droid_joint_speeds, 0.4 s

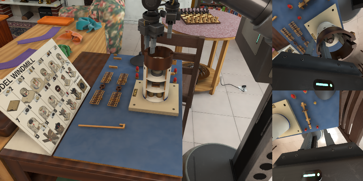R joints 119 36 -114 126 -71 15 -2, 434 -240 236, -1 0 -100, 1 -100 0, 40. L joints 115 -5 -112 86 -68 27 50, 510 -21 249, 0 0 -100, -74 67 0, 25. Torso joints 755. Base. Camera 432 808 661, 13 -78 -61, -99 -17 1

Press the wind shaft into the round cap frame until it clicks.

[-0.40, -0.42, -0.09, -0.80, 0.05, 0.24, -0.37, 0.64, 0.22, 0.21, -0.07, -0.12, -0.13, 0.27, -0.38, 0.78, -0.001, 0.000, 0.000, 0.000]
